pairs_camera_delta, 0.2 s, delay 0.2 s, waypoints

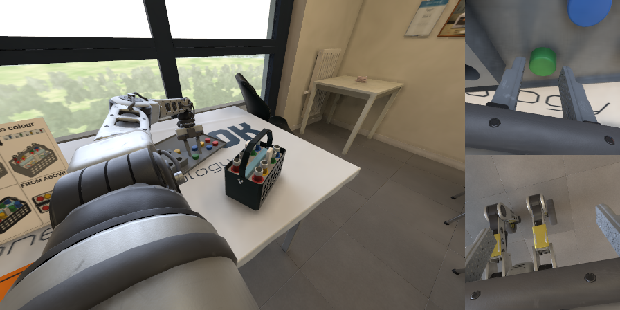R 369 170 11, 0 81 59, 53 50 -69, 110. L -173 -11 712, 16 94 30, 88 -28 39, 38. Base. Head 58 36. Camera 1191, 0 -81 -59

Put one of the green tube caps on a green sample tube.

L: position x=-1 y=+8 z=+6 rotation rx=+0.0 ry=+0.8 rz=+0.5 | base forward=-1 left=+0 turn_left=+0.0 | head pan=-0.1 tilt=+0.0
